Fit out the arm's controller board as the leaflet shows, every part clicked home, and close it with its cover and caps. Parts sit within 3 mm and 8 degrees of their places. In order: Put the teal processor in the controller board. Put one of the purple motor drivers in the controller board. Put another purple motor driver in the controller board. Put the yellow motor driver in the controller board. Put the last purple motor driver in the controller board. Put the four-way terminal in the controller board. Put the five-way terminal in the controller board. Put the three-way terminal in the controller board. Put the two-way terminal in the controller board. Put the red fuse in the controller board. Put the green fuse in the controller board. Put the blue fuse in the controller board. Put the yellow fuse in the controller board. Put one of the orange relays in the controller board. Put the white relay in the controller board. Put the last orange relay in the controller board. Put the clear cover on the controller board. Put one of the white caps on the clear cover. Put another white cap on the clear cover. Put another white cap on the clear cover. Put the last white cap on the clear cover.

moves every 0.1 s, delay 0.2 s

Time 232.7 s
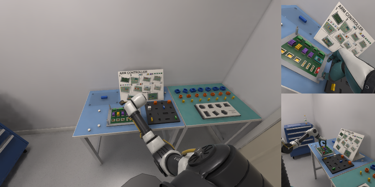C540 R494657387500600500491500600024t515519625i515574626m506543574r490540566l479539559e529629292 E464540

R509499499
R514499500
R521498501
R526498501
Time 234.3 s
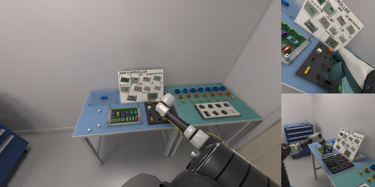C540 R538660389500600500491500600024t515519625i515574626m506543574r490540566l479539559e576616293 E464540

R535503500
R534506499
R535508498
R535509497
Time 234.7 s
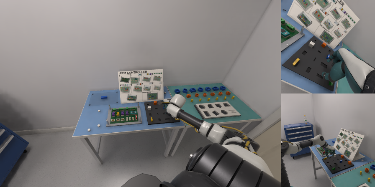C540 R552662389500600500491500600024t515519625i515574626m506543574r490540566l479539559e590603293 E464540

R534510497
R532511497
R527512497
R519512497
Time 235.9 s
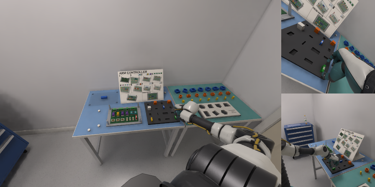C540 R574675387500600500491500600024t515519625i515574626m506543574r490540566l479539559e596596290 E464540

R499504498
R499506498
R499507499
R499508499
R499508499
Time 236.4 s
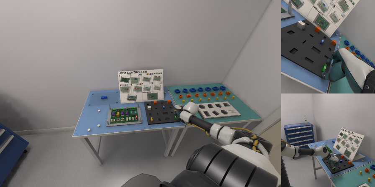C540 R574677387500600500491500600024t515519625i515574626m506543574r490540566l479539559e595598290 E464540

R499506499
R498504499
R499502498
hold
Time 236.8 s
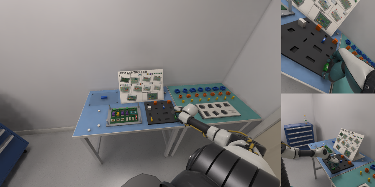C540 R574681387500600500491500600024t515519625i515574626m506543574r490540566l479539559e592602289 E464540

hold
hold
Rt500506500i500494500
hold
Rt500506500i500494500
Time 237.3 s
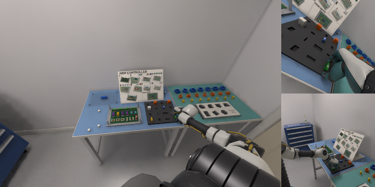C540 R574682387500600500491500600024t515520625i515574626m506543574r490540566l479539559e592603289 E464540

Rt500505500i500494500
Rt500505500i500494500
Rt500502500i500496500
Rt500509497i501490497m500500499r500500499l500500499
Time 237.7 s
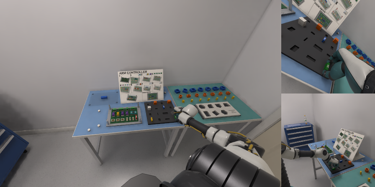C540 R574682387500600500491500600014t515526625i515567626m506543574r490540566l479539559e592603289 E464540

Rt502519494i503481493m500500497r500500497l500500497
Rt502526491i504474490l501500497
Ri504476491m500500497r500500497
Rt502526491i504476491m500500497r500500497l501501498
Rm500500497l501500498
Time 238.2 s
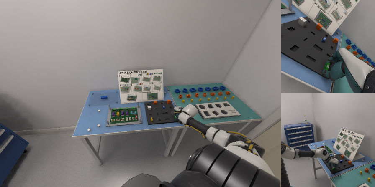C540 R574682387500600500491500600012t515528624i515565625m506543572r490540564l479539557e592603289 E464540

R499496499t503526491m500500497r500500497l500500498
R499495499m500500497r500501497l500500498
R499494499
R500494499m500500497r500501497l500501498
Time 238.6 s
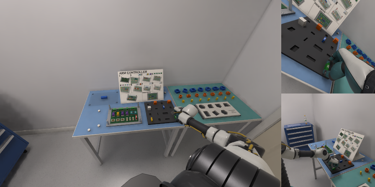C540 R574681387500600500491500600011t515528624i515565625m506544568r490540561l479540555e592603289 E464540

R500493499
R499493499
R498493500m500501498r500501499l500501499
R498493500
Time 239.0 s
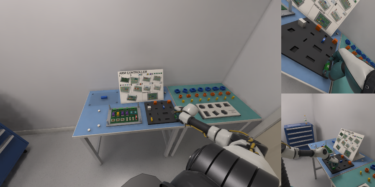C540 R574680387500600500491500600011t515528624i515565625m506544565r490541557l479541552e594601289 E464540

R497491500
R496487500r500501499
R494483501
R491481501
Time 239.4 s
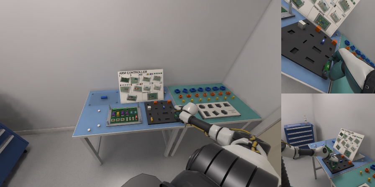C540 R573677387500600500491500600012t515528624i515565625m506545563r490542557l478542551e595599289 E464540

R484483501
R477488502
R470493503
R464497504
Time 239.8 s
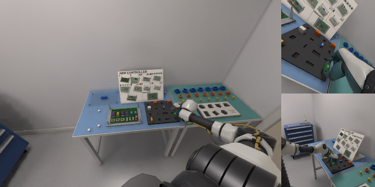C540 R570671388500600500491500600012t515528624i515565625m506545563r490542556l478542551e597594291 E464540

R462499504
R462499503
R463499503
R463499503
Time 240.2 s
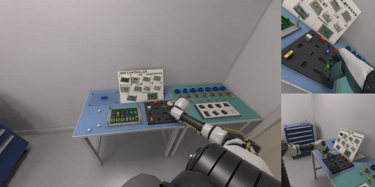C540 R557670390500600500491500600012t515528624i515565625m506545563r490542556l478542551e589605291 E464540

R463498504
R463497505
R463497505
R464498504
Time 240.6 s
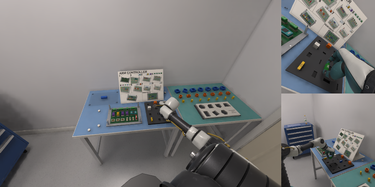C540 R542670391500600500491500600012t515528624i515565625m506545563r490542556l478542551e575617292 E464540

R464497504
R463497505
R463497506
R464497505
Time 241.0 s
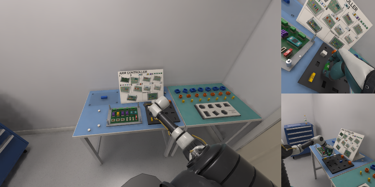C540 R527669394500600500491500600012t515528624i515565625m506545563r490542556l478542551e560624294 E464540

R464498505
R463499504
R464498501
R465497497
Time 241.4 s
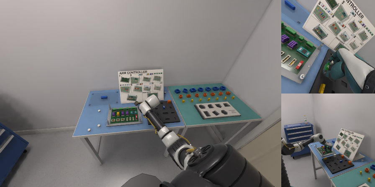C540 R513669396500600500491500600012t515528624i515565625m506545563r490542556l478542551e544626297 E464540

R467498490
R469499483
R473500480
R477502480
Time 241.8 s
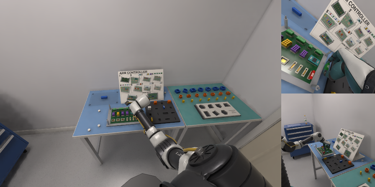C540 R499669396500600500491500600012t515528624i515565625m506545563r490542556l478542551e530627297 E464540

R483506484
R489510488
R495512493
R498511495
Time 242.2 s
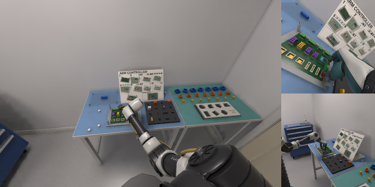C540 R489670389500600500491500600012t515528624i515565625m506545563r490542556l478542551e524629291 E464540

R500508497
R500504497
hold
hold
